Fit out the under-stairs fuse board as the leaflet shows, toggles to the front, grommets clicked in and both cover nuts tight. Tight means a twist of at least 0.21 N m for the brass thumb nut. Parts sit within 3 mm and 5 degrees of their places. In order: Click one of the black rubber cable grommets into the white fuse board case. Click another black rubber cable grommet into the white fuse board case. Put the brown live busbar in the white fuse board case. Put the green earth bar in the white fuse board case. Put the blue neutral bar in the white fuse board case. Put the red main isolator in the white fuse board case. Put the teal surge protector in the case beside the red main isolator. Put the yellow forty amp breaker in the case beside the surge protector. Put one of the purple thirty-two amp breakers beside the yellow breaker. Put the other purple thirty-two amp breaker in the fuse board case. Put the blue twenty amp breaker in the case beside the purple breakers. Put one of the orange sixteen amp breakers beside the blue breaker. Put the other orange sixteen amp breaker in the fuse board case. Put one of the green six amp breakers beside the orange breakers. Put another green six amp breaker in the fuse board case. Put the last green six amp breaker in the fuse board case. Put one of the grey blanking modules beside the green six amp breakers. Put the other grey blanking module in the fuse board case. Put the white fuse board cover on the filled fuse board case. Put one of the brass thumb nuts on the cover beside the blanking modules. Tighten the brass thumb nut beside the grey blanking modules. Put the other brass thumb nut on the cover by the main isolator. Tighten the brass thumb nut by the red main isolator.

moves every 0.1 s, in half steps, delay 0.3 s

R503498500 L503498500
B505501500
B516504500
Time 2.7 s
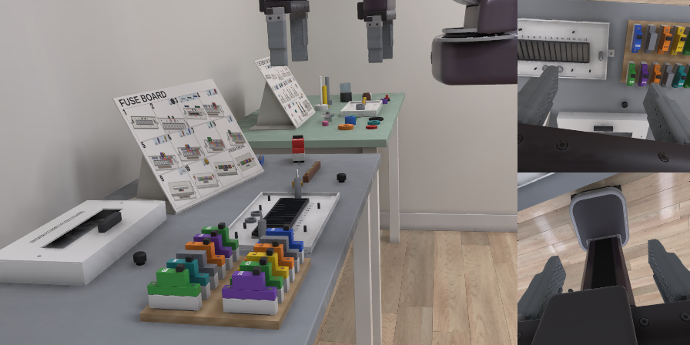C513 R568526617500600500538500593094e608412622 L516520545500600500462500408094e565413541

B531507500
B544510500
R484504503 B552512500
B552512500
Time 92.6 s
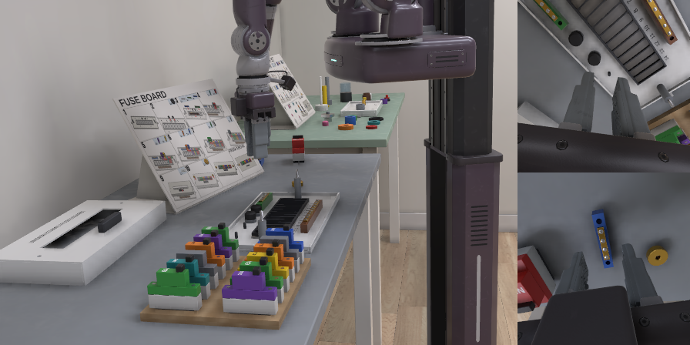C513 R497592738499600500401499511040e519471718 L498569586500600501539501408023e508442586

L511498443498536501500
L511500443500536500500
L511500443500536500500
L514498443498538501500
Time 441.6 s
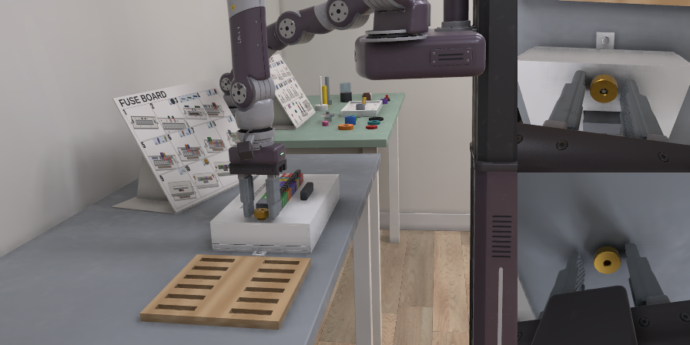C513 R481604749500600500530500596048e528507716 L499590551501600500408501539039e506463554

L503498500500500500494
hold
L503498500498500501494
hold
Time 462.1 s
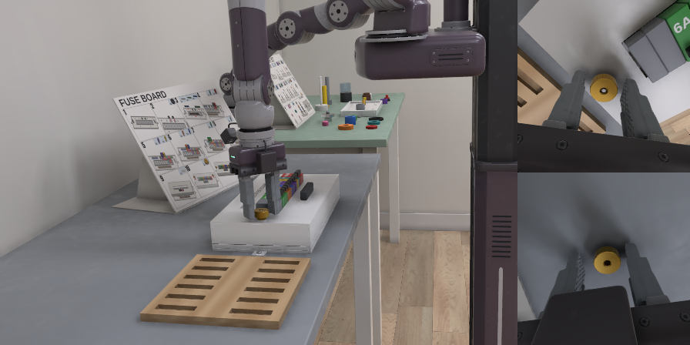C513 R481604749500600500530500596048e528507716 L499590551501600500583499556040e506463554

L501498502500438500500
L501498502500438500500
L503500500500438500500
L502498499500438500500
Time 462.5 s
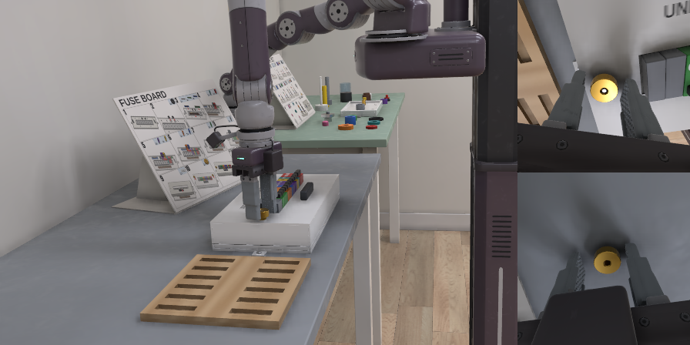C513 R481604749500600500530500596048e528507716 L499589551501600500555500584040e507463554

L503498500500438500500
L503498500499436498500
L503500500499438498500
L503500500500438500500
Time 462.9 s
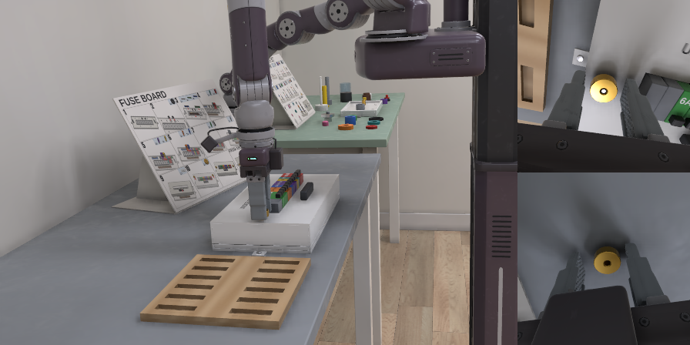C513 R481604749500600500530500596048e528507716 L499589551501600500505500600040e506463554

L502498499498438501500
L503498500498438501500
L504498502500438500500
L503498500500438500500
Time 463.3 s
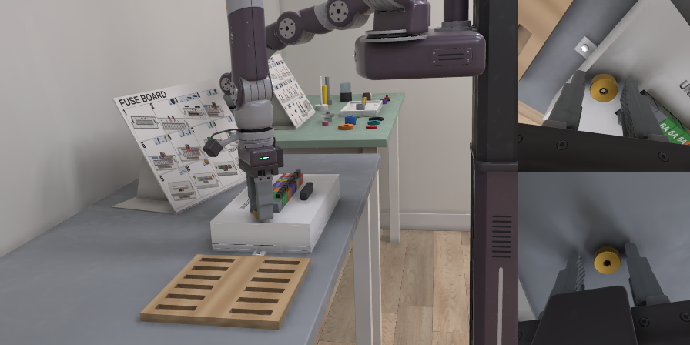C513 R481604749500600500530500596048e528507716 L499590551502600500465500594040e506463553

L503500500500438500500
L502500499500438500500
L502498499500448500500
L503498500500472500500
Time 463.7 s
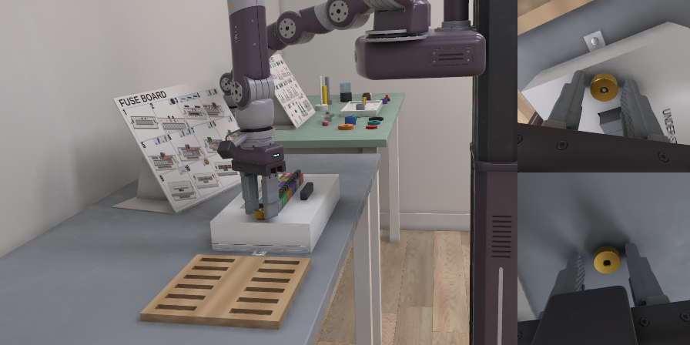C513 R481604749500600500530500596048e528507716 L499589551501600501423500564040e506463553

hold
L501498502500500500500
hold
L503500500
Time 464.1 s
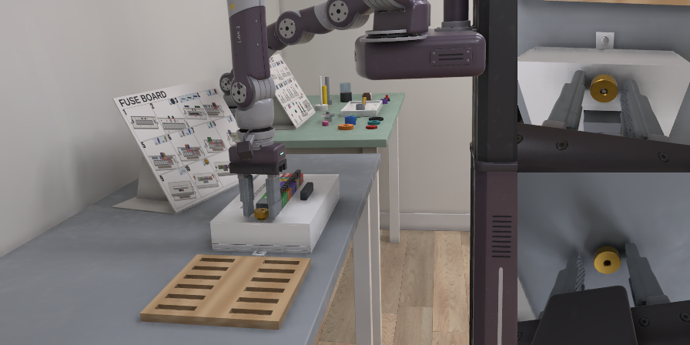C513 R481604749500600500530500596048e528507716 L499589551501600501408501538040e506463553

hold
hold
hold
L503498500500500500494
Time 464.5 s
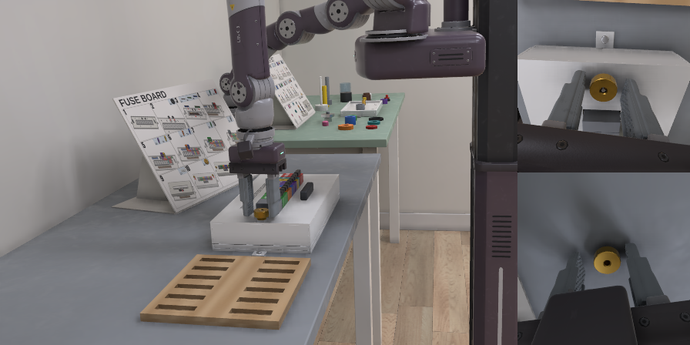C513 R481604749500600500530500596048e528507716 L499589551501600501408501538040e506463553

hold
L503498500500500500494
hold
L503500500500500500494
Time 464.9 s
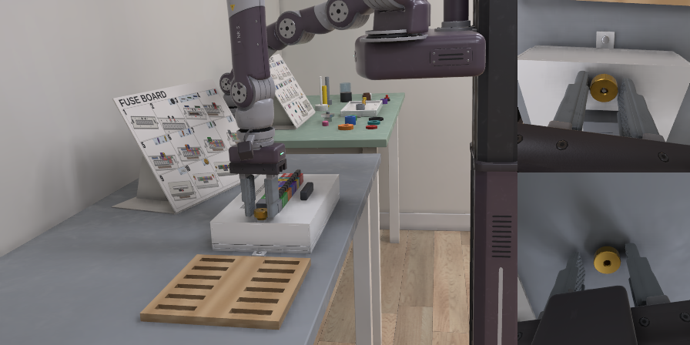C513 R481604749500600500530500596048e528507716 L499589551501600501408501538034e506463553

hold
L503500500500500500494
hold
hold
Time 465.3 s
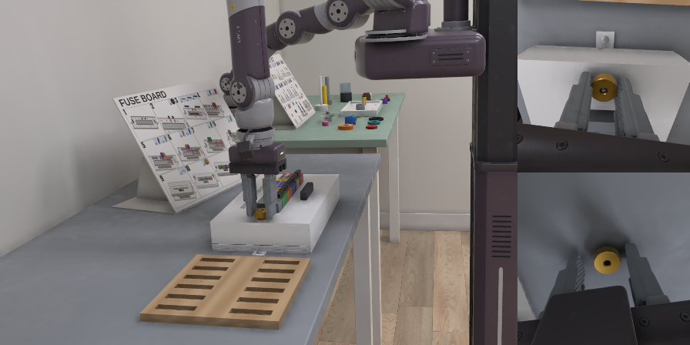C513 R481604749500600500530500596048e528507716 L499589551501600501408501538027e506463553

hold
hold
L502498499
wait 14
L503498500498512501500
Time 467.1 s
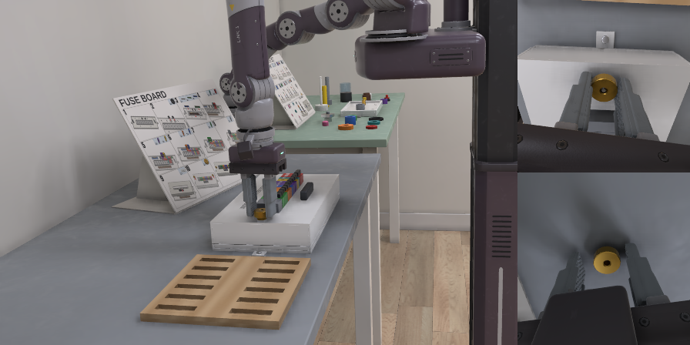C513 R481604749500600500530500596048e528507716 L499589551501600501408501538027e506463553

L503498500498542501500
L503498500500570500500
L503498500502582499500
L503500500500580500500
L503500500501580502504
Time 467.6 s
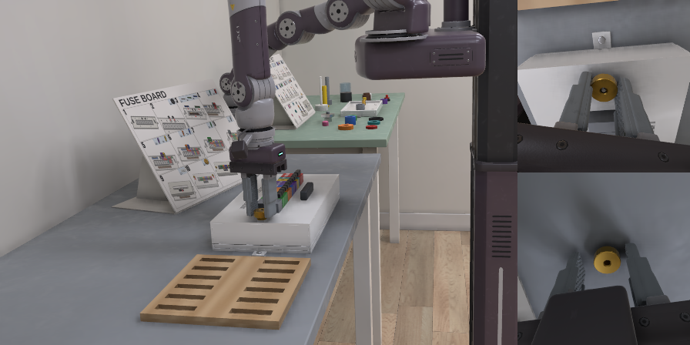C513 R481604749500600500530500596048e528507716 L499589551501600500417500556027e507463554

L503500500501582502504
L503498500500582500500
L503498500500582500500
L503498500500580500500
